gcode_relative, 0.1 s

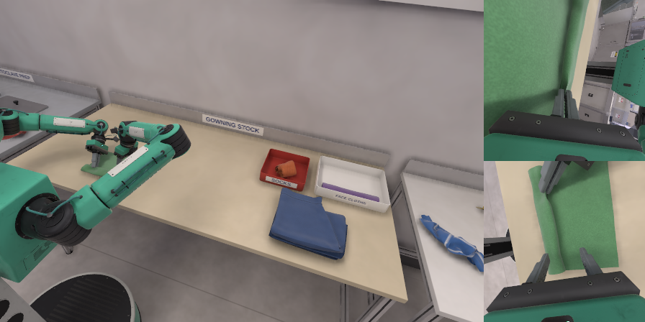R 553 -52 69, -15 28 -95, 99 -3 -16, 61. L 532 111 26, -76 -27 -59, -61 2 79, 3. Base. Camera -243 -822 901, 76 17 -62, 27 -96 7

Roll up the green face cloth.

T1 G91 G1 X-0.1 Y-0.8 Z0.3 A-0.5 B-2.7 C0.0 S61.3
T2 G91 G1 X0.0 Y0.0 Z0.0 A0.0 B0.0 C0.0 S0.0
